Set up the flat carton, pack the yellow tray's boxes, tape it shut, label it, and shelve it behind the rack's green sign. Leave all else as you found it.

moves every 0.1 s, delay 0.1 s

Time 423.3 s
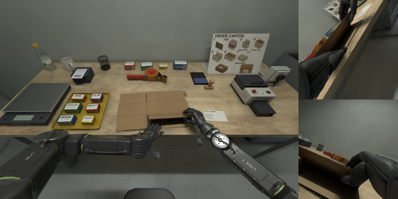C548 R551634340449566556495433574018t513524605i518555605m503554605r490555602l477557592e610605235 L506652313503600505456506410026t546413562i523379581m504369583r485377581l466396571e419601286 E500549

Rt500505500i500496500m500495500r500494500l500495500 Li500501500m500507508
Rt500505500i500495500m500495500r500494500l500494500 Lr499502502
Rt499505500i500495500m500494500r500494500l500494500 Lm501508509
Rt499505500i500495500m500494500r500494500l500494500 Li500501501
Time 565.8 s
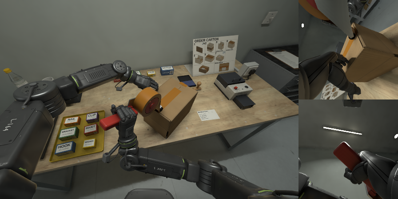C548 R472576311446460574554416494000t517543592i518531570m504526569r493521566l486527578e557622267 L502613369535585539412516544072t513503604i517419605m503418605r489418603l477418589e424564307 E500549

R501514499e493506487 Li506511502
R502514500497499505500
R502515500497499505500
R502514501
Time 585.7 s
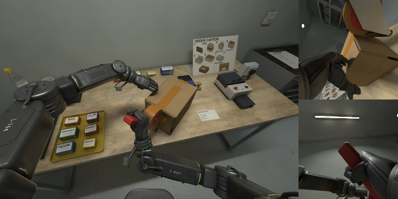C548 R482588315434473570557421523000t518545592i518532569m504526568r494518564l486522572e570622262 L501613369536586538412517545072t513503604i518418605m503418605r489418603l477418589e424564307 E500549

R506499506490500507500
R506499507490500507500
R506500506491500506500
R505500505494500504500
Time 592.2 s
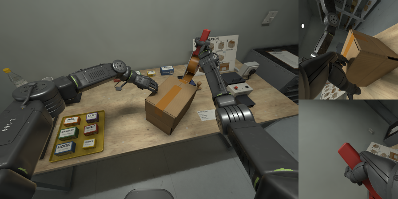C548 R567568424443494582582489556000t517545592i518531569m504527568r494518564l486522572e572586302 L501613368536586537412517545072t513503604i518418605m503418605r489418603l477418589e423564306 E500549

R492506489500500499500 Li503511502
R489504485
R488502484e502516489
R488500484500500499500
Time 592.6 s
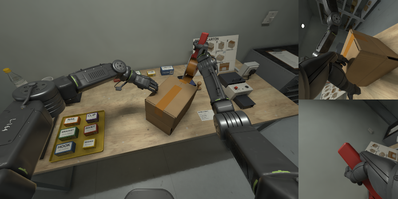C548 R564570420444494582582488556000t517545592i518531569m504527568r494518564l486522572e572592298 L501613368536586537412517545073t513503604i518418606m503418605r489418603l477418589e423564306 E500549

R490500487 Li503511501
R493500491
R496499495500499500500t500513491
Rt500515488
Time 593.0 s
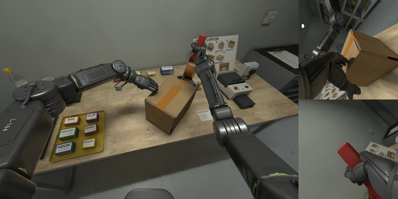C548 R561570417444494582582487555000t517545592i518531569m504527568r493519564l486522572e572596296 L501613368536586537412517545072t513503604i518418605m503418605r489418603l477418589e423564306 E500549

Rt500517486
Rt500517486
Rt500517485
Rt501517485
hold
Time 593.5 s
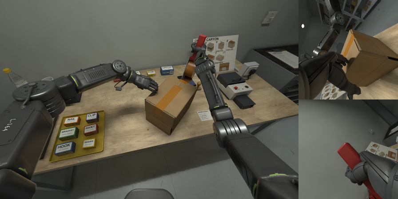C548 R561570416443493582582486556000t515547589i518531568m504527568r493519564l486522572e573596295 L501613368536586537412517545072t513503604i518418605m503418605r489418603l477418589e423564306 E500549

Rt502517484
R499499500t502517483
Rt502517482
Rt502517481
R500500500
Rt502517481
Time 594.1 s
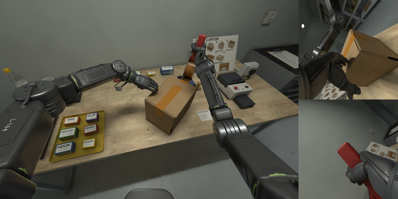C548 R561570416443493582582486556000t514548587i518531568m504527567r493519564l486522572e572595296 L501613368536586537412517545072t513503604i518418605m503418605r489418603l477418589e423564306 E500549

hold
R500499499498501501500t502517481l505499497
R499499498496501502500t502517480l505499495
R498499498494500503500l505498495e509495500
R498499498493500504500t502517479l505499495e512493501
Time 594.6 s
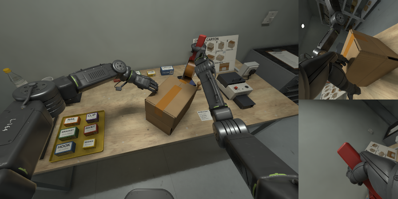C548 R561570416444494582582488556000t514548587i518531567m503526567r493519563l486521571e573595295 L501613368536586537412517545072t513503604i518418605m503418605r489418603l477418589e423564306 E500549

R498500498492500505500
R498500497492500506500t502517479 Li503511502
R498500497492500506500
R497500497492500506500
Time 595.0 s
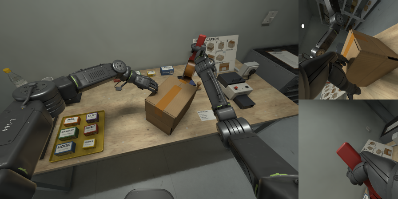C548 R560570416443496582582495556000t514548586i518530567m503526566r493519563l485522572e576594295 L501613368536586537412517545072t513503604i518418605m503418605r489418603l477418589e423564306 E500549

R497499498492500505500t502517479
R497499498492500505500
hold
Rt502517479r500499494
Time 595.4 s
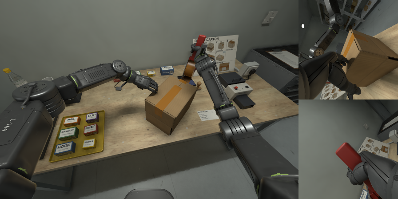C548 R560571415443498582582501557000t513548585i518529567m503526566r493519564l485523573e578593295 L501613368536586537412517545072t513503604i518418606m503418605r489418603l477418589e423564306 E500549

Rr501499493
Rr501498492
hold
Li502510501
Rt502517479
R498496498e501496502
R497494497497501502500
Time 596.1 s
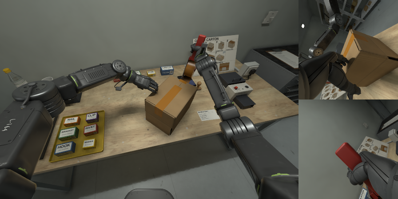C548 R559570415443499582582502557000t512547585i518529566m503526566r493519563l486523573e578593295 L501613368536586537412517545072t513503604i518418605m503418605r489418603l477418589e423564306 E500549

R496490496t503516479
R495488495498501502500e502495502
R495486495
R496484495498501501500
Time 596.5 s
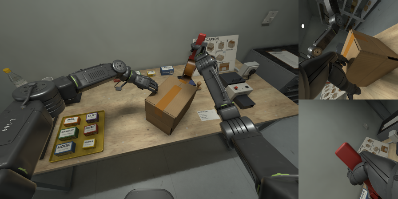C548 R559568414443498582582501557000t513547584i518529566m503526565r493519563l486523573e579593295 L501613368536586537412517545072t513503604i518418605m503418605r489418603l477418589e423564306 E500549

R497484496
R497484497498500501500
R497485497
R497485496498500502500
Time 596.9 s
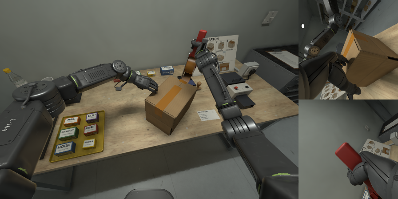C548 R558563413443497582582498557000t513547584i518528566m503526565r493519563l486523573e579592296 L501613368536586537412517545072t513503604i518418605m503418605r489418603l477418589e423564306 E500549

R496484494498501501500
R493483492499501500500
R490483488501501499500
R487484484502500498500
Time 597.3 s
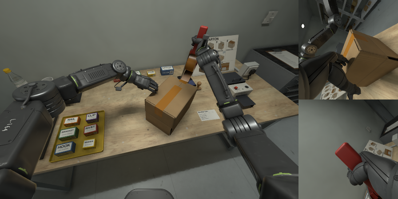C548 R557558411443497582582496557000t513547584i518528566m503526565r493519563l486523573e580592296 L501613368536586537413517545072t513503604i518418605m503418605r489418603l477418589e423564306 E500549

R484486479503500497500e500508494
R482489476504500497500
R480492475504501497500e497514491
R480495474505501497500
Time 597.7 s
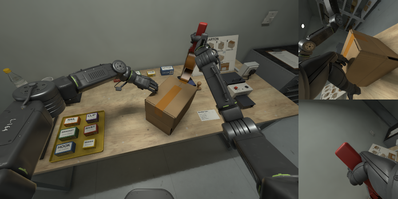C548 R552553405443494582582487556000t513547584i518528566m503526565r494519563l486523573e579595293 L501613368536586537412517545072t513503604i518418605m503418605r489418603l477418589e423564306 E500549

R480496474505500497500
R480498474504500497500
R479501474504500497500
R479501475505500497500e492516488
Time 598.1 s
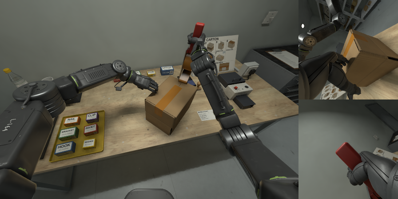C548 R546551397443491581581478555000t513547584i518529566m503525565r494518563l486522572e578600290 L501613368536586538412517545072t513503604i517418605m503418605r489418603l477418589e424564307 E500549

R479501475506500496500
R480502475507500496500
R482503477506500496500
R484504480506500497500
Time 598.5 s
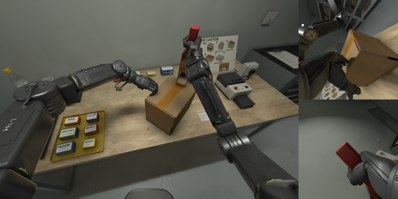C548 R539551388442489581579470553000t513547584i518529566m503525565r494518563l486522572e576605286 L501613369535586538412517545072t513503604i517418605m503418605r489418603l477418589e424564307 E500549

R486504482505500498500e492513488
R487504482504500498500 Li504510501
R487504483504500498500
R487504483504500498500
